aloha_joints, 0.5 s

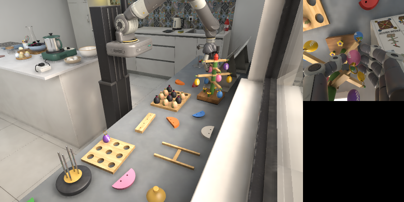R joints 3 53 47 103 -75 58 -12, 543 281 999, 9 -5 -99, 30 95 -2, 33, tips 0 -29 175, 30 25 178, 0 27 178, -30 25 178. Torso joints 922. Base. Camera 840 -1044 1451, -45 76 -48, 87 49 -3
[0.053, 0.928, 0.828, 1.806, -1.312, 1.005, -0.208, 0.22, 0.000, -0.029, 0.175, 0.030, 0.025, 0.178, 0.000, 0.027, 0.178, -0.030, 0.025, 0.178, 0.922, 0.000, 0.000, 0.000]

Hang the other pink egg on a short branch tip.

[0.070, 0.932, 0.820, 1.802, -1.310, 0.998, -0.229, 0.12, 0.000, -0.026, 0.175, 0.030, 0.025, 0.178, 0.000, 0.023, 0.178, -0.030, 0.025, 0.178, 0.922, 0.000, 0.000, 0.000]
